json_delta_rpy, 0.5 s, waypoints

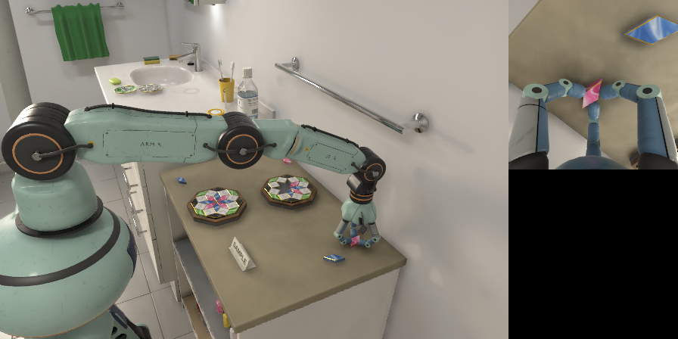R 682 -132 3, 0 0 -100, -44 90 0, 22, tips 0 -21 132, 15 9 132, -15 10 132. Base. Camera 73 -761 732, 37 78 -51, 90 -43 -1

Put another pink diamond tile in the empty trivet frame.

{"arm": {"position": {"x": -1.3, "y": 3.9, "z": 17.8}, "grip": 0.04, "thumb": {"thumb_x": 0.0, "thumb_y": 6.0, "thumb_z": -3.0}, "index": {"index_x": -5.1, "index_y": -5.6, "index_z": -3.2}, "middle": {"middle_x": 5.0, "middle_y": -5.0, "middle_z": -3.0}}}
